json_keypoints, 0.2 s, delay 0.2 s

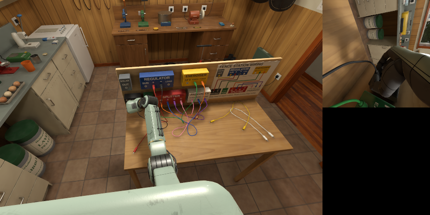R -47 762 103, 12 71 -70, -99 0 -17, 6, tips 23 37 128, 24 74 131, 8 52 85, -13 50 74. Base. Head 83 48. Camera 39 79 847, 8 66 -74, 99 -12 0
{"arm": {"points": [-61.9, 677.1, 186.3, -34.3, 761.9, 104.9, -60.3, 762.0, 100.4], "thumb": [22.6, 37.4, 128.2], "index": [24.2, 74.2, 130.6], "middle": [8.3, 51.6, 84.9], "ring": [-13.4, 49.7, 73.7]}, "base": [0.0, 0.0, 0.000], "head": [1.452, 0.839]}

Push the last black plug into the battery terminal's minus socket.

{"arm": {"points": [-62.0, 677.1, 186.3, -36.7, 762.0, 104.6, -58.0, 762.0, 100.9], "thumb": [22.0, 42.2, 128.3], "index": [24.2, 69.3, 130.6], "middle": [8.3, 52.7, 89.9], "ring": [-13.4, 48.3, 80.1]}}
